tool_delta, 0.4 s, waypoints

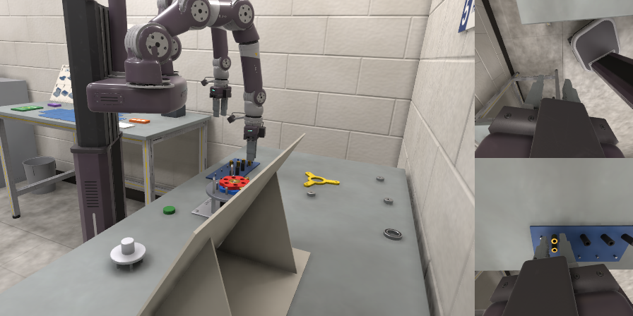R 69 364 1153, 0 100 0, -23 0 -97, 24. L -67 264 1454, -1 100 0, -62 -1 -78, 40. Base. Camera 409, 1 31 95, 100 -4 0

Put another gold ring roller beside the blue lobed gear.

R500500511500500500500 L500500500500500500500 B500500500
